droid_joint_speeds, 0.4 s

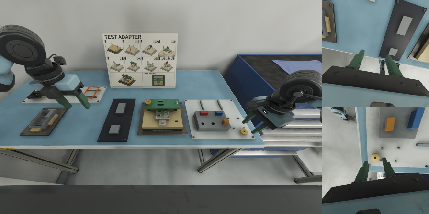R joints 119 75 -96 120 -91 87 -61, 416 -372 916, -1 0 -100, 97 26 -1, 39. L joints 122 62 -83 113 96 -99 -128, 455 314 1002, 0 0 -100, 1 -100 0, 62. Torso joints 407. Base. Head 0 50. Camera 190 0 1308, 64 0 -77, 0 -100 0

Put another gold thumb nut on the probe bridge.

[0.10, 0.00, -0.25, 0.01, -0.06, -0.15, 0.01, 0.65, 0.03, 0.00, 0.02, 0.00, 0.02, -0.02, 0.00, 0.44, -0.009, 0.000, 0.000, 0.000, 0.00, 0.00]
